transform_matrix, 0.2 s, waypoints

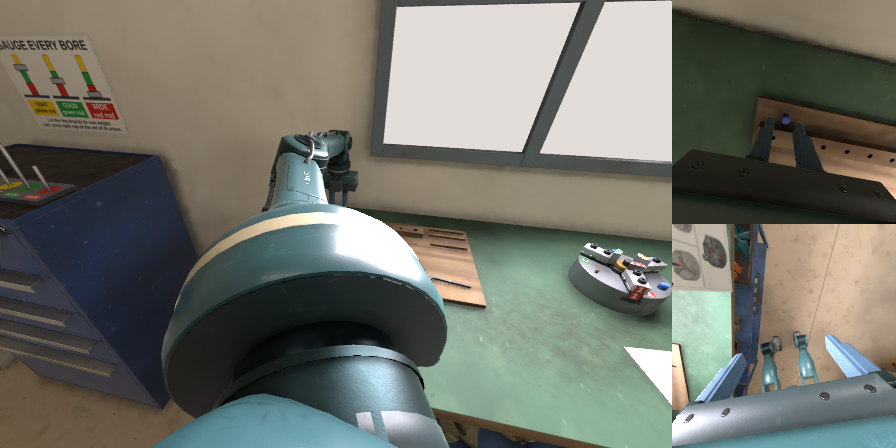R 475 -74 332, 0 0 -100, 0 -100 0, 110. L 185 812 57, 1 1 -100, 91 -40 0, 27. Base. Head 80 34. Camera 45 87 488, 15 82 -56, 98 -18 0
right matrix: 1.000 0.000 0.001 0.475 0.000 -1.000 0.001 -0.074 0.001 -0.001 -1.000 0.332; gripper: 0.110
left matrix: 0.404 0.915 0.006 0.185 0.915 -0.404 0.006 0.812 0.007 0.003 -1.000 0.057; gripper: 0.027
base: 0.000 0.000 0.000
head: 1.391 0.590

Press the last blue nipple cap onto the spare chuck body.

left matrix: 0.404 0.915 0.005 0.186 0.915 -0.404 0.006 0.812 0.007 0.003 -1.000 0.054
base: 0.001 0.000 0.000
head: 1.389 0.590
